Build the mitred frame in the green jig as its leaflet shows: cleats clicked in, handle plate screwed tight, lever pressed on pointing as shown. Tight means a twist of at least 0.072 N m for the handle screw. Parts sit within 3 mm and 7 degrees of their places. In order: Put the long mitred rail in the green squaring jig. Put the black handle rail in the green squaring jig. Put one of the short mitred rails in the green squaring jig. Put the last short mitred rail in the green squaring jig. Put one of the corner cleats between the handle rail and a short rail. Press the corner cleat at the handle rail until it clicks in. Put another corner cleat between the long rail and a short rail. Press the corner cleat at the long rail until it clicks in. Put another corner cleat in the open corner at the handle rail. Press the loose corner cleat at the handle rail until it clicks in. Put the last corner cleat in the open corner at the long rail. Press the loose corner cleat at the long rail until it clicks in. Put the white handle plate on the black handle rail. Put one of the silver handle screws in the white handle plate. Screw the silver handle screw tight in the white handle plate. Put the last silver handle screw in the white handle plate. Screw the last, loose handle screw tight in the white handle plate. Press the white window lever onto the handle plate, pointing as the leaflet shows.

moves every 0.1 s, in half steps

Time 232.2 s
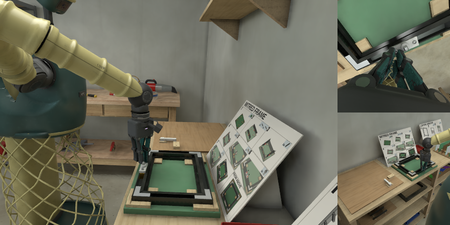C514 R478591435501600500430500428008e391475376

hold
R503500506500524500500
R509500509500564500497e517484513
R513498511500592500500e522480518
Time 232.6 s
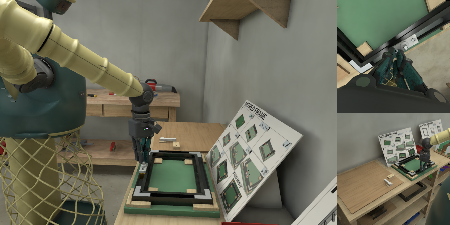C514 R479591435500600500417500445008e393473377

R517498509500602500500e522478520
R517498507500604498500e522474524
R518498502500604498500e522474524
R518498498500604500500e520474524
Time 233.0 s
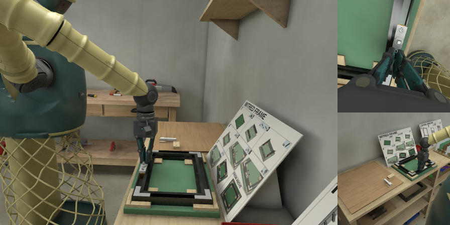C514 R482591436500600499401500511008e398468382

R518498494500606498500e516472523
R515498493500598498506e514474521
R508498495500556498500
R502498500500518500500
